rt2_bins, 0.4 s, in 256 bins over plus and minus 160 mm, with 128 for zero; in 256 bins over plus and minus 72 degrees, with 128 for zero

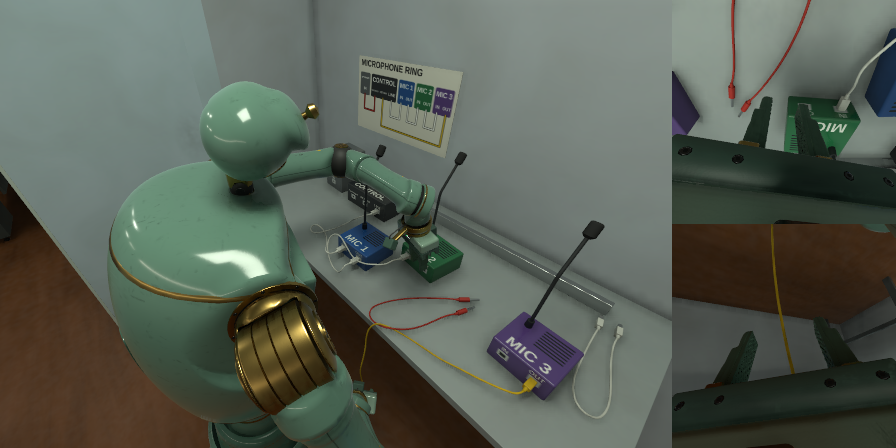R 294 -57 493, 36 50 -79, -81 59 0, 66. L 484 -5 943, 21 -1 -98, 5 100 0, 28. Base. Camera 62 -452 1507, 31 74 -60, 92 -40 -2

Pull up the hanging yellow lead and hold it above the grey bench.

0 147 148 103 128 128 128 112 128 128 128 128 128 128 191 128 128 128
